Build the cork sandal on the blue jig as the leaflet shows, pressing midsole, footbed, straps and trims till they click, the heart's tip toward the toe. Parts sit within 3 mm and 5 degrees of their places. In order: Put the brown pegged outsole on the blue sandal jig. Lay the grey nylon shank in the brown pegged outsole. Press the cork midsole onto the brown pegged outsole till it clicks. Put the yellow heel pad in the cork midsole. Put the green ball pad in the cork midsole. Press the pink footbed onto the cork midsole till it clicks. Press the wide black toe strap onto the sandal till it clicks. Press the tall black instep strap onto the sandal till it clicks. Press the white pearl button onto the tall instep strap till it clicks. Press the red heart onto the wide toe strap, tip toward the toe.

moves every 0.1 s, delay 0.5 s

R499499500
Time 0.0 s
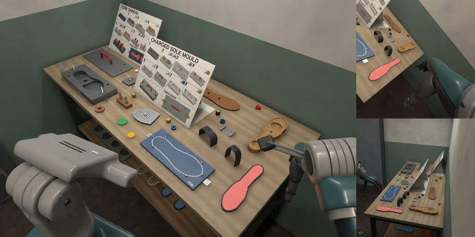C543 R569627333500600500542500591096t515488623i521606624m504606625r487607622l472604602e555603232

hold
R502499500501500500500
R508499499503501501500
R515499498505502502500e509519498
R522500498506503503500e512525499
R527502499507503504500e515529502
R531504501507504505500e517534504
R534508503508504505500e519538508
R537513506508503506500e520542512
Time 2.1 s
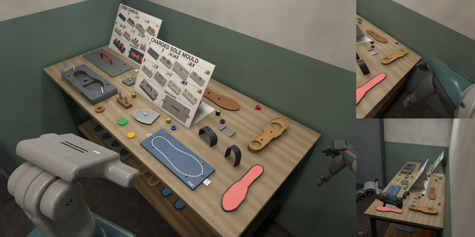C543 R605645356475594524548490587096t515488623i521606624m504606625r487607622l472604602e576647260

R476492549495494492500e490484550
R476489542495495491500e488484542
R478487535496495491500e488483537
R480488529497496492500e488483531
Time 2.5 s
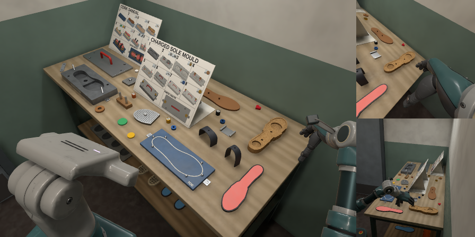C543 R600651384475596515538496592096t515488623i521606624m504606625r487607622l472604602e578649285

R483489522497497493500
R487491516498498494500
R491492510499499496500
hold
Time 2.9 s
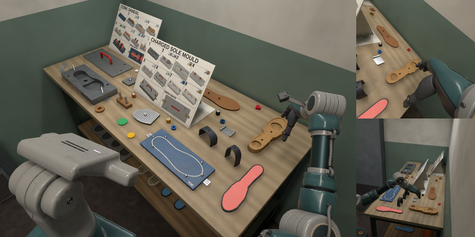C543 R591648403485599506530499595096t515488623i521606624m504606625r487607622l472604602e573643306

hold
hold
hold
hold
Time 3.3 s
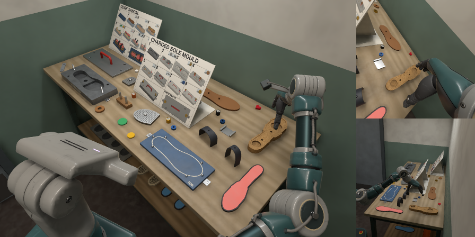C543 R586644412494600502526500597096t515488623i521606624m504606625r487607622l472604602e569637316

R497499499
R496498499
hold
hold
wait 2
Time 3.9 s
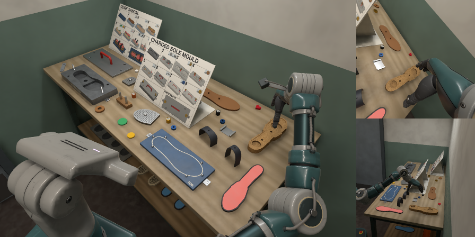C543 R585644412495600502526500597096t515488623i521606624m504606625r487607622l472604602e568636317

Rr500499500
Ri501500500m501500500r500480501l501492504
Ri502500500m502500500r501448487l503463506
Ri502500500r502438457l507439486
Rr502459447l506447460
Rl504474456
Rr501499488l500497474
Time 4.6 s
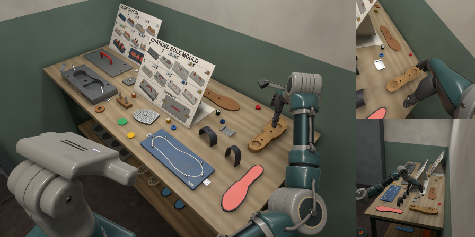C543 R585644412495600502526500597096t515488623i521606624m504606625r487606622l472604602e568636317

Rr500500498l500500492
Rr500500498l501500498
Rr500500496l501500496 B502503499
Rr500500498l500501497 B506510496
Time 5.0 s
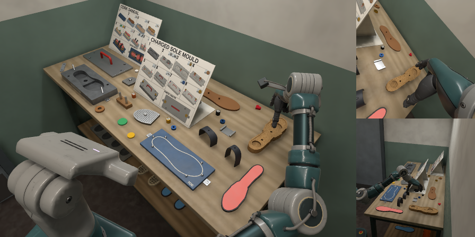C543 R585644412495600502526500597096t515488623i523606624m506606625r489541583l478543589e568636317

Rr500500498l500500498 B510518493
Rl500500499 B515525490
B519531487
B523538484
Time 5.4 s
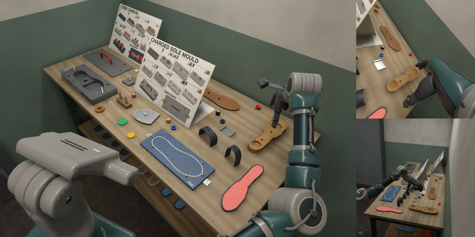C543 R585644412495600502526500597096t515488623i523606624m506606625r490540569l479538563e568636317

B526544482
B530549480
B533553478
R499500500 B535557476
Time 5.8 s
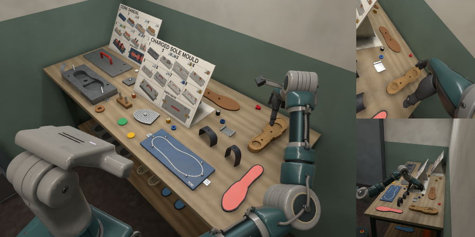C543 R583644415495600502527500596096t515488623i523606624m506606625r490540566l479539560e565636321

B537560475
B538562474
B540564474
B540565473
